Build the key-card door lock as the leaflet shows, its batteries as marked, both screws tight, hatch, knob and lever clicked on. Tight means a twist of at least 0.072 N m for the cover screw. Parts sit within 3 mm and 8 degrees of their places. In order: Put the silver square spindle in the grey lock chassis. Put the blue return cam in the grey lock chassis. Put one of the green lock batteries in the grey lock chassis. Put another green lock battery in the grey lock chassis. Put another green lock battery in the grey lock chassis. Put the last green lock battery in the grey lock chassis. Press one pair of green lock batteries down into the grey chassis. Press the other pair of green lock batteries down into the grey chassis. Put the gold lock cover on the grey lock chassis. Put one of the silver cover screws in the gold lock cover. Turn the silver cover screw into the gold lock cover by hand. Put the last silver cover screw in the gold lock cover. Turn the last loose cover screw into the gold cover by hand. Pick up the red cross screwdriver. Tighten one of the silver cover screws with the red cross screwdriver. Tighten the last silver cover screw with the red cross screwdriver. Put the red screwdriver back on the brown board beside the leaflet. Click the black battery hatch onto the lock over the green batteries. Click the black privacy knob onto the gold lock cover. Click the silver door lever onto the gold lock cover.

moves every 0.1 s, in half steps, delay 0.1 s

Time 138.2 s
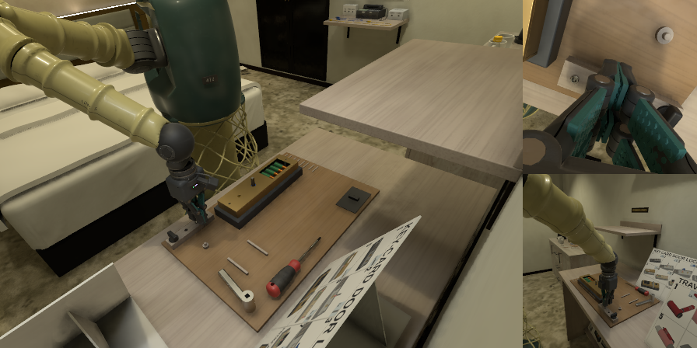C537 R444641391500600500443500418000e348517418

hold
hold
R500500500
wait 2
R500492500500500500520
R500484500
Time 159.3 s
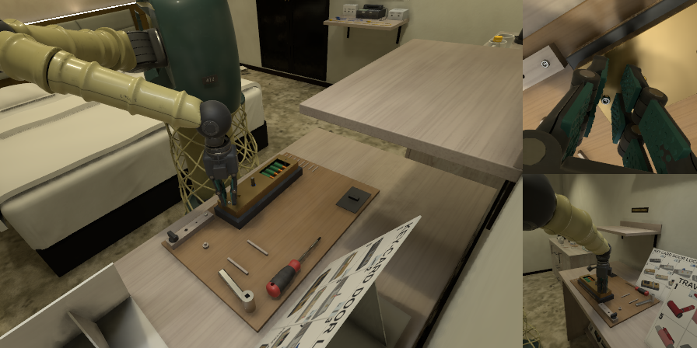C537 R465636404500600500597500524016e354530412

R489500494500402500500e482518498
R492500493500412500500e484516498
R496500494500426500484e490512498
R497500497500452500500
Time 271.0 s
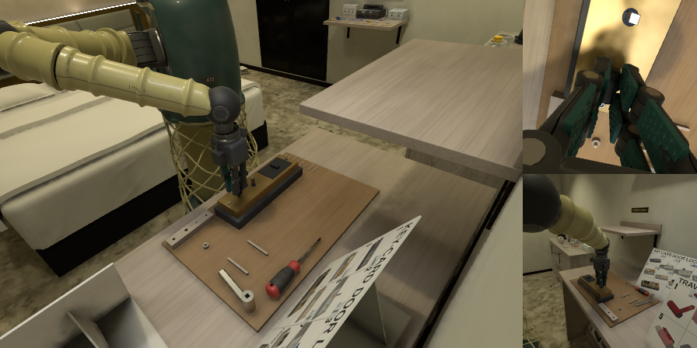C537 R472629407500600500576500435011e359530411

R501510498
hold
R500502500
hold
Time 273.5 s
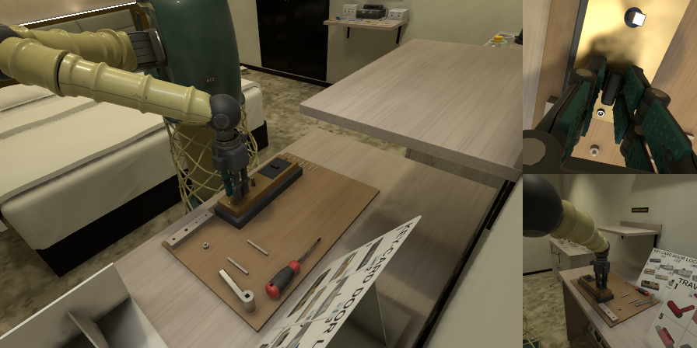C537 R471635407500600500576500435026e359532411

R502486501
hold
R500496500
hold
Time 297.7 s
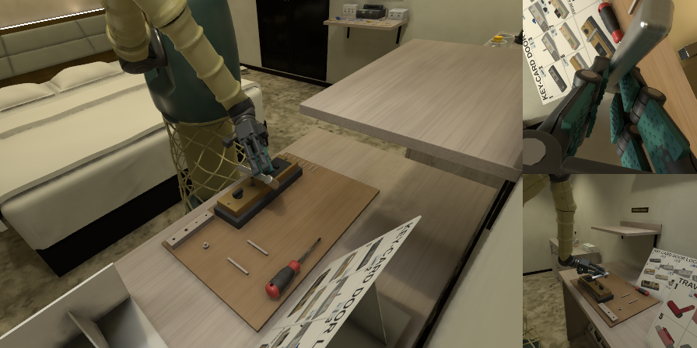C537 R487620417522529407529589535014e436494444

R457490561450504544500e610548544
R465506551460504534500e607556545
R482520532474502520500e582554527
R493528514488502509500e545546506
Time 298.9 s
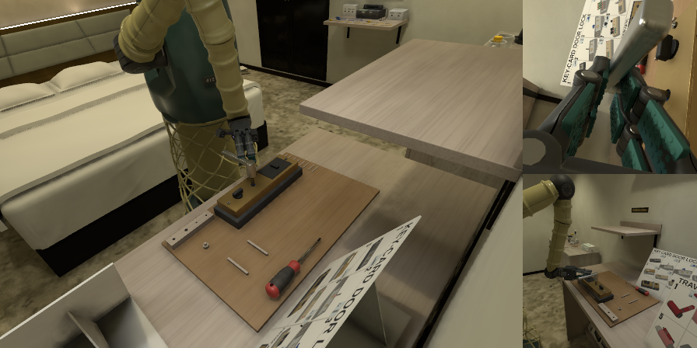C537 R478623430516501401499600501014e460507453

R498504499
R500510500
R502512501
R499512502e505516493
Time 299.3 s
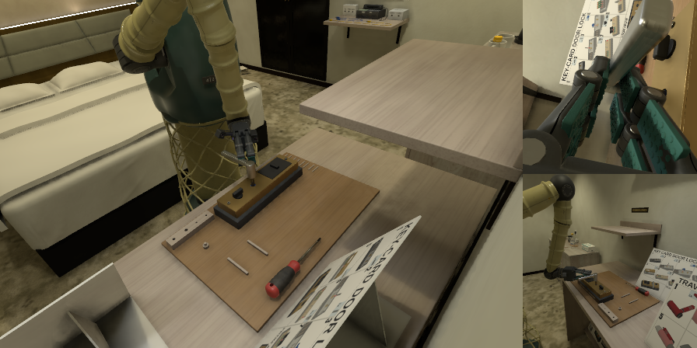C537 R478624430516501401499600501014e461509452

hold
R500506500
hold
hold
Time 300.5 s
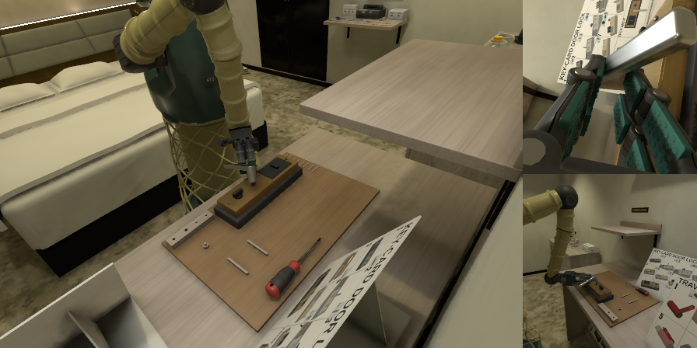C537 R478631431515497401499600497022e465518451

hold
hold
R501504492
R501500492
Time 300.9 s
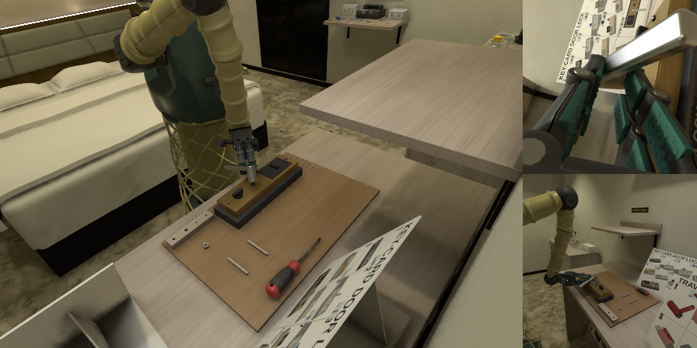C537 R478631431515497401499600497022e465517451

hold
hold
hold
R501496496
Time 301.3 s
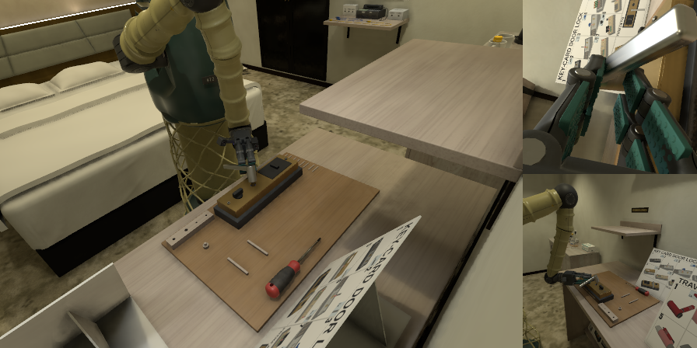C537 R478630431515499401499600498021e464516451

R501484496e482476498
R501478496
R501476498
R502476501
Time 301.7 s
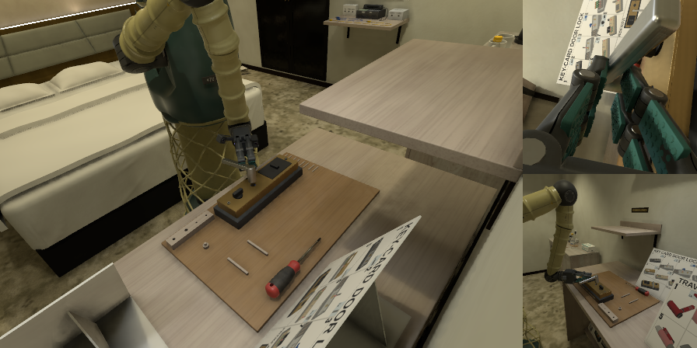C537 R478627430515500401499600500013e461511451

R499476502
R498484499
hold
hold
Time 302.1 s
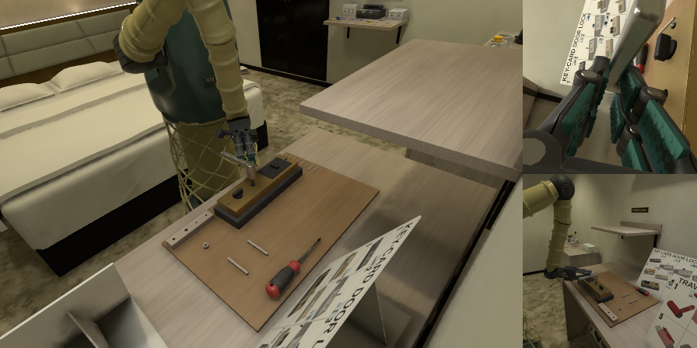C537 R478623430516501401499600501014e460507453

hold
R501502503496504499500e505514493
R502504505493506495500e509524493
hold
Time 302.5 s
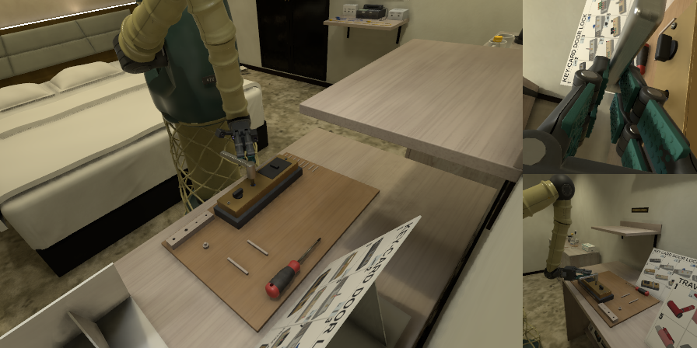C537 R478623430514499401500600499014e461509452

R501502503498502499500
R500502500
R500508500
R500510500
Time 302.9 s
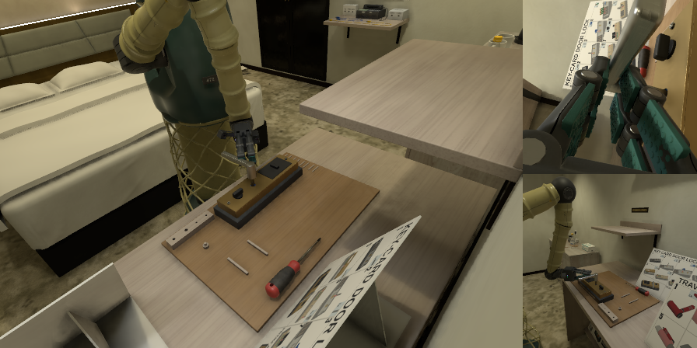C537 R478624430512498401501600498014e461511452

R500508500
hold
hold
hold
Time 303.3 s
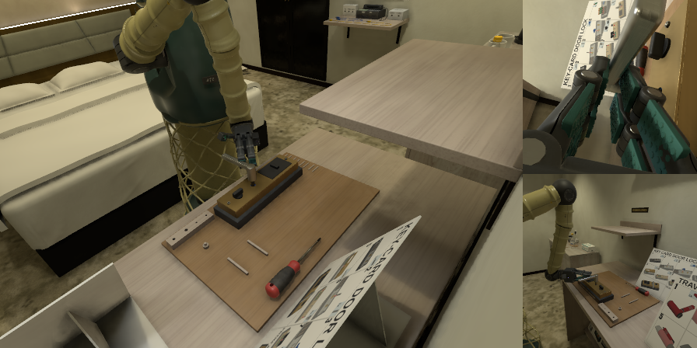C537 R478626430512498401501600498014e462512452

R499510502
R499520502e509524493
R500524500e510528491
R500524500e509526493
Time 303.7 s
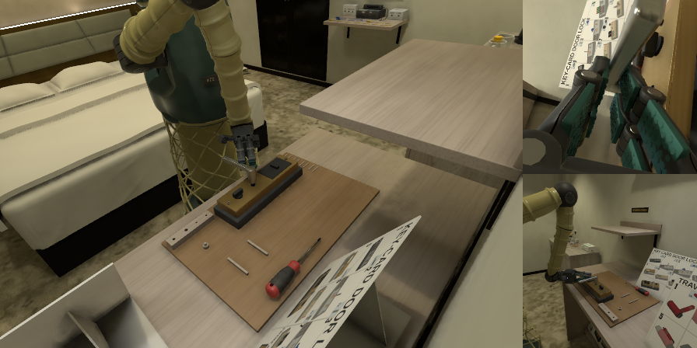C537 R478629430512498401501600498014e464516450

R499520502
R499516502
R499512502
hold
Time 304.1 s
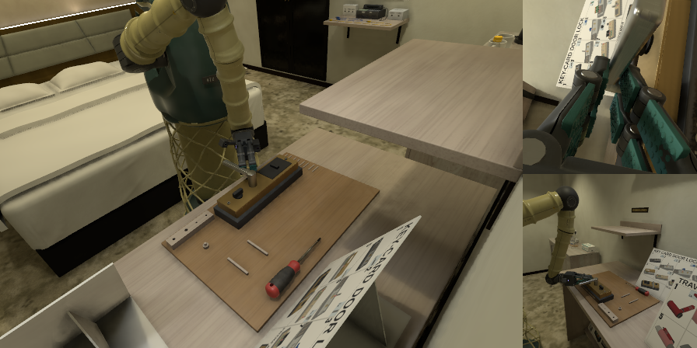C537 R478631430512496401500600496014e465519450

hold
R499506502
R501502503
R501498503
R499496502
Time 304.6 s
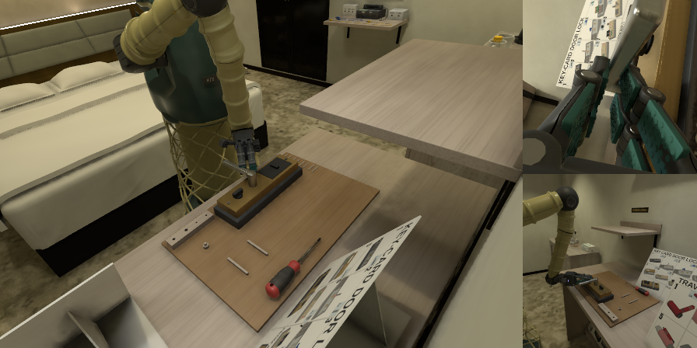C537 R478631430512497401500600497014e465518451

hold
R499496502
hold
hold
R499498502500500500520
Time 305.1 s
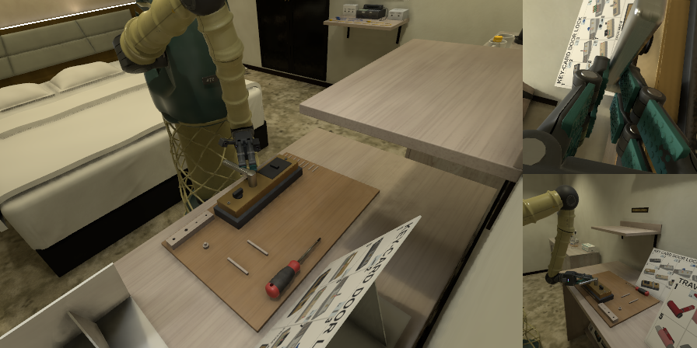C537 R478631430512498401500600498014e465517451

R499502502
hold
R501502504e499508496
R499500521e501510496
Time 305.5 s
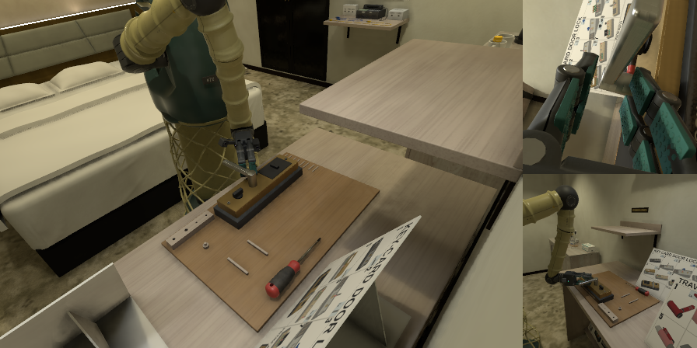C537 R478631431512498401500600498034e465518450

R495500543
R493498559e532510529
R491490565e542498549
R494466557e529472555
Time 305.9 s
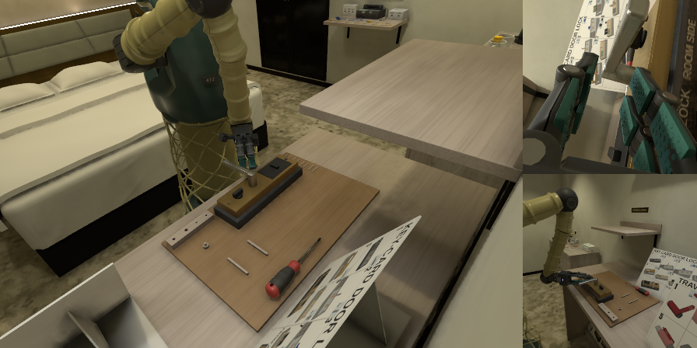C537 R477631442513498401500600498034e470519456

R494442547e503446544
R496428535e482432532
R497424525e470428523
R498434518e469438516
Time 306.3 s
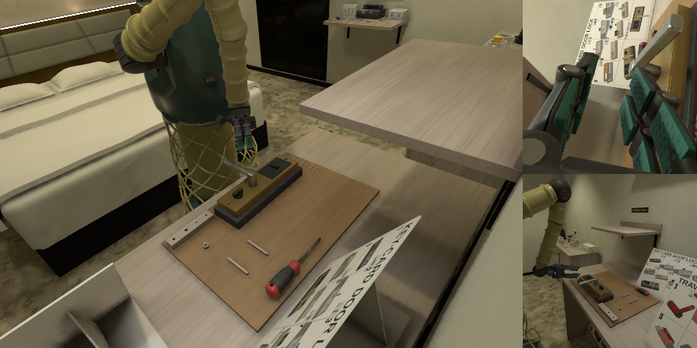C537 R476616451512499401500600499034e468505463

R498450516e476454513
R499472508e488478510
Re497494503
R500500500498500499500
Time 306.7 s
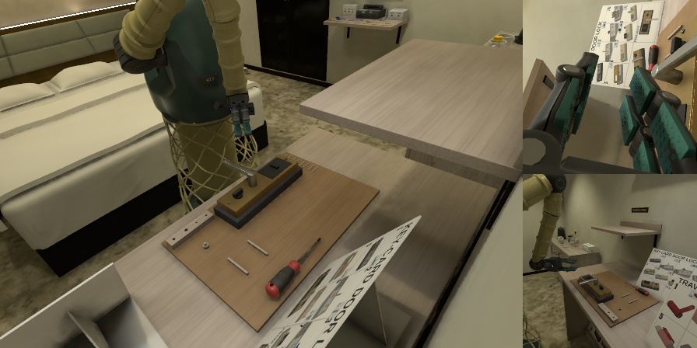C537 R476609453512498401500600498034e464498465

R500500500
hold
hold
hold
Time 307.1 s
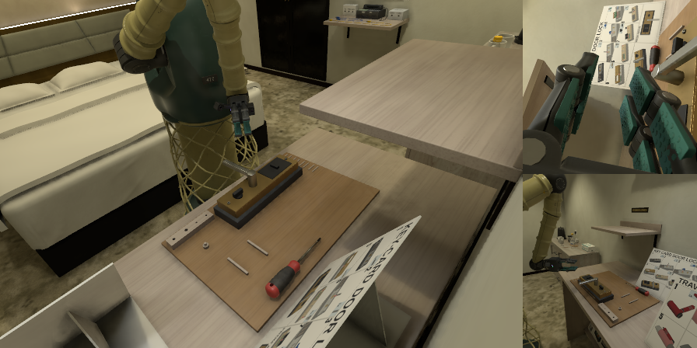C537 R476609453512498401500600498034e465499465

hold
hold
hold
hold
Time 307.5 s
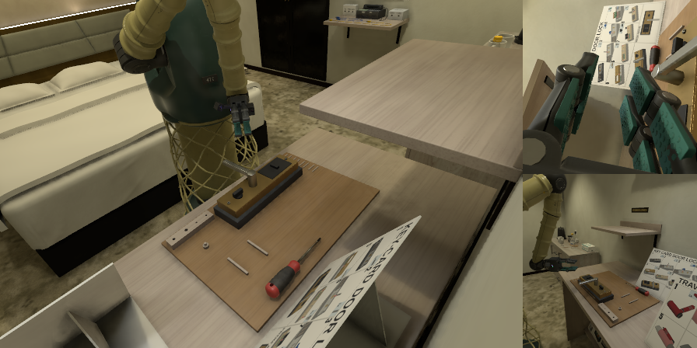C537 R476609453512498401500600498034e465499465

hold
hold
hold
hold
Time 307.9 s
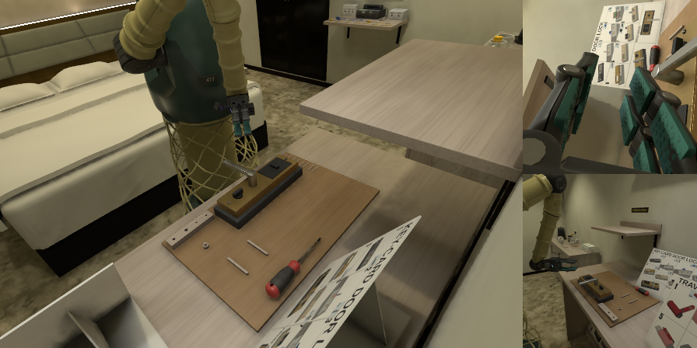C537 R476609453512498401500600498034e465499465

done
